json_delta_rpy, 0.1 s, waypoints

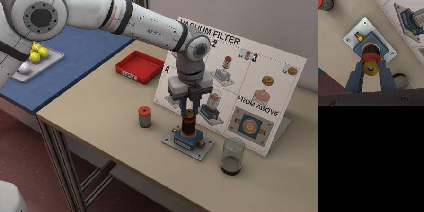R 499 -449 131, 0 0 -100, 56 -83 0, 24. Base. Camera -204 -594 799, 71 24 -67, 29 -96 -3

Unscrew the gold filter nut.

{"arm": {"position": {"x": 0.4, "y": -0.4, "z": -0.5}, "rotation": {"roll": 0.0, "pitch": 0.0, "yaw": 17.5}, "grip": 0.00}, "base": {"forward": -0.3, "left": 0.0, "turn_left": 0.0}}
